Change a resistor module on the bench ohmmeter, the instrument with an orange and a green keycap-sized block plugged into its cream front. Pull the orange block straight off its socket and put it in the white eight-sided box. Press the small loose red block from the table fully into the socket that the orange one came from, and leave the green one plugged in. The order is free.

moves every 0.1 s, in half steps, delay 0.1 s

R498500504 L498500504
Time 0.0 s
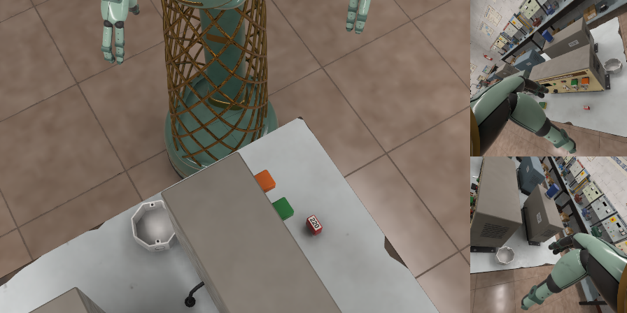C566 R444727409500600500475500403081t513490603i518589604m503590605e421691481 L538710412500600500525500597081t513510603i518411604m503411605e505693454

L498500502
L500504498498502502500
L504512490498504504500
L508520480498506506500
L510528470496508508500e522502490
L510536464494510510500e526502492
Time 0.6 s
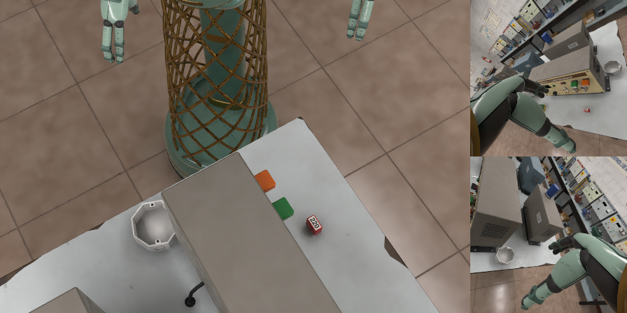C566 R443727409500600500475500403081t513490603i518589604m503590605e421691481 L539713409497600499528501596081t513510603i518411604m503411605e507693452

L508546458492512514500e532506486
L506554452490512516500e538508482
L502560446488512518500e542510480
L494566442486512522500e548514478
L486572440484510526500e552518478
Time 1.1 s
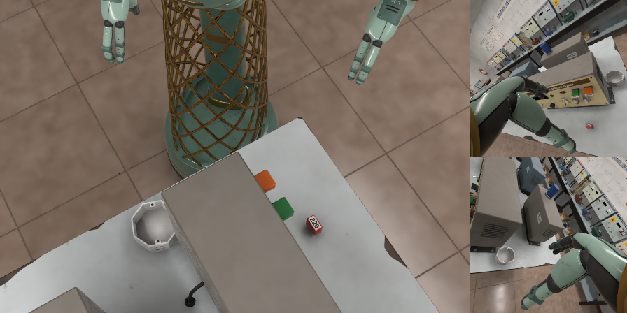C566 R444727409500600500475500403081t513490603i518589604m503590605e421691481 L541727396482598493538513592081t513510603i518411604m503411605e516694449

L478574438484506530500e556522480
L466572440482504532500e558528480
L456568444482502534500e558534482
L446562446484498536500e562538484
L436550450484496538500e562542486
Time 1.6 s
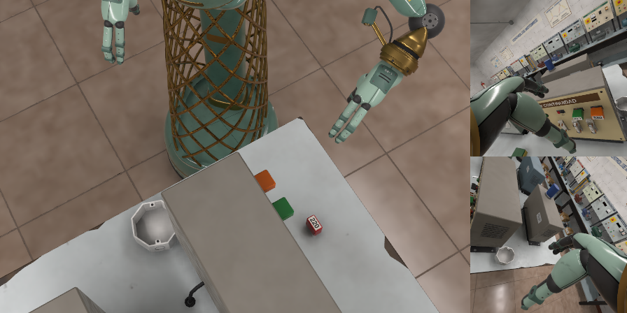C566 R444727409500600500475500403081t513490603i518589604m503590605e421691481 L533747377454587481536538585081t513510603i518411604m503410605e531701444

L430536458484492538500e560548488
L428522464488490540500e558554492
L428504470490490540500e558560494
L434484478492490538500e556562500
L444468484496488534500e548562504
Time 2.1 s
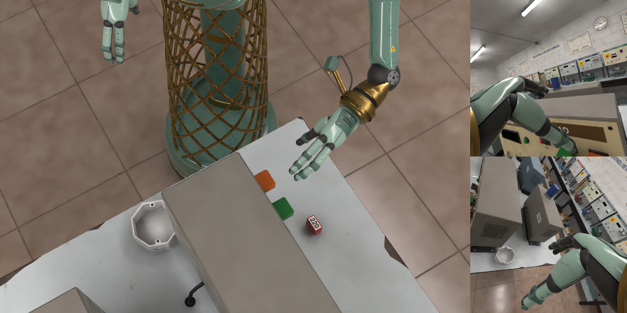C566 R444727409500600500475500403081t513490603i518589604m503590605e421691481 L514755364428561468512557581081t513510603i518411604m503410605e548714442

L472480476512478516500e528540502
L510514466534466490500e500504496
L538538468548456472500e480476492
L552542480550452468500e474468492
L560536496550452468500e470468494
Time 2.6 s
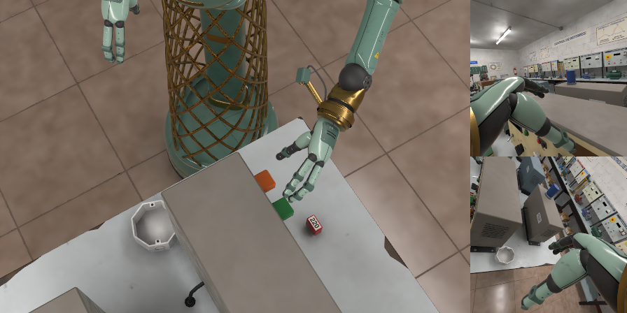C566 R444727409500600500475500403081t513490603i518589604m503590605e421691481 L512755355435565461487540590081t513510603i518411604m503410605e553719443

L562526510548450474500e472470494
L548518520548446500500e488488494
L524508522544440546500e518526496
L506500522538438582500e540554500
L506494522536440590500e542564504
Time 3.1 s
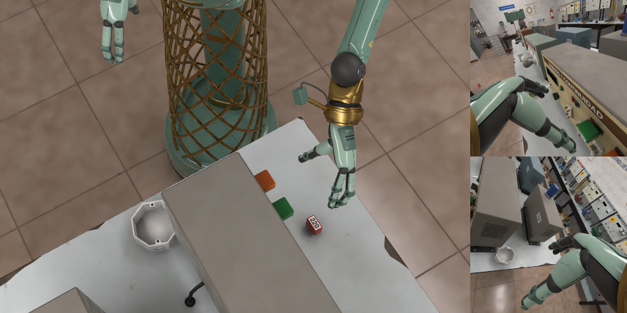C566 R443727409500600500475500403081t513490603i518589604m503590605e421691481 L525763357450582471445495583081t513510603i518411604m503410605e551716443

L512490526536446588500e538564508
L514486532536452582500e532558512
L516484536536460574500e526556514
L520484538534466568500e522554516
L522486540532472560500e518546518
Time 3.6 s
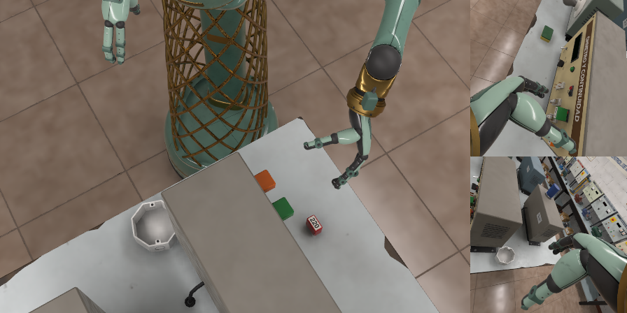C566 R444727409500600500475500403081t513490603i518589604m503590605e421691481 L528758364417536457448423537081t513510603i518411604m503410605e561734447

L522488538528478552500e512536516
L522490536524484546500
L520492532520488538500
L516492528516490530500
L510494524512494522500
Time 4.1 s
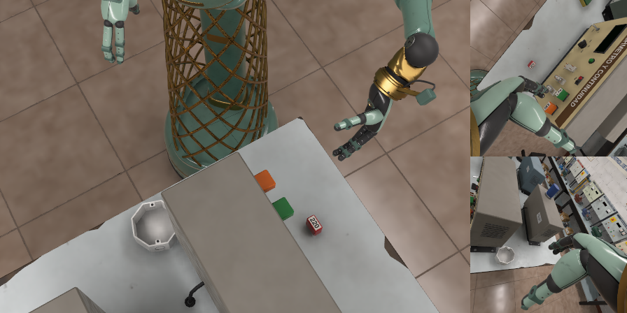C566 R444727409500600500475500403081t513490603i518589604m503590605e421691481 L535755372417506445488401507081t513510603i518411604m503410605e565745452

L506496518508496514500
L502498512504498506500
hold
hold
hold
hold
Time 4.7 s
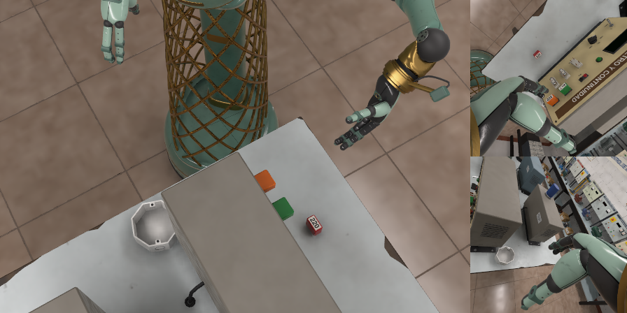C566 R444727409500600500475500403081t513490603i518589604m503590605e421691481 L537754376419500442500400500081t513510603i518411604m503410605e566749454

hold
L496498508
hold
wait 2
R498504502 L498502506
R498514502e504514494 L498512506e500506500
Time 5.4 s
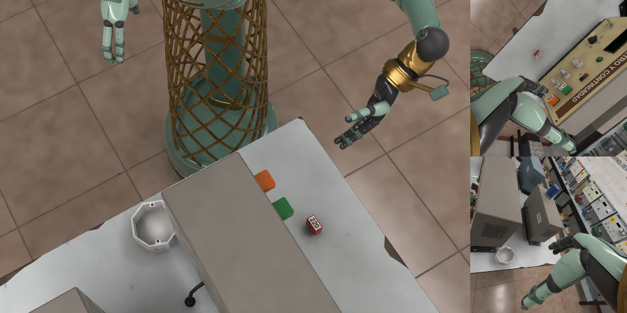C566 R444727409500600500475500403081t513490603i518589604m503590605e421691481 L537753376418500442500400500081t513510603i518411604m503410605e566749454

R498528504e504532494 L498528504e500522500
R498542504e504542494 L496542504e500536498
R498552504e504542496 L498550504e500542500
R498550504e504540496 L498548504e500540500
R498540504e504540494 L498540504e500536498
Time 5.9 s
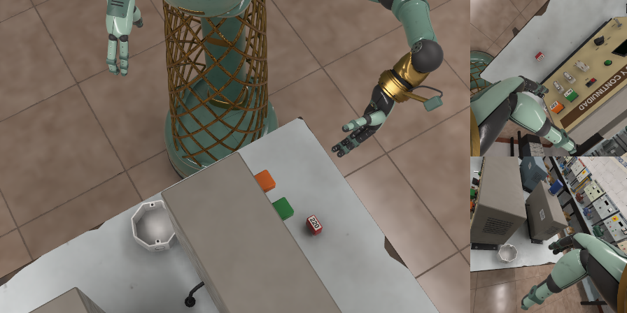C566 R444737409500600501475501403081t513490603i518589604m503590605e421699481 L537764376418500442500400500081t513510603i518411604m503410605e566757455

R498536504e504540494 L498534504e500534496
R498538504e504540494 L498534504e500534498
R498538504e504540494 L498538504e500534498
R498538504e504540494 L496538504e500536498
R498532502e504542492 L498530504e500534496
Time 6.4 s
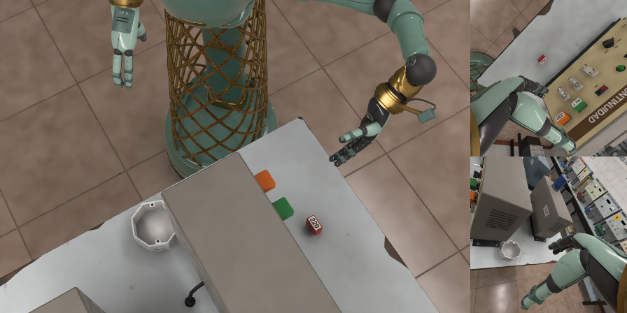C566 R444748409500600500475500403081t513490603i518589604m503590605e421710481 L537775376418500442500400500081t513510603i518411604m503410605e566768455

R498520502e504536492 L498518504e498524496
hold
hold
hold
hold
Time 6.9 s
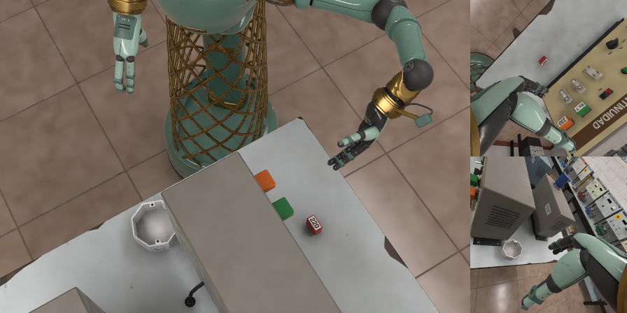C566 R444752409500600500475500403081t513490603i518589604m503590605e421716481 L537778376419500442500400500081t513510603i518411604m503410605e566774454

hold
L490506504500502500500t500497501i500502501m500501500
L482512504500504500500t500485504i500509503m500505501
L476514504500506500500t500495501i500504501m500505500
L474516506500508500500t500495500i500504500m500505500
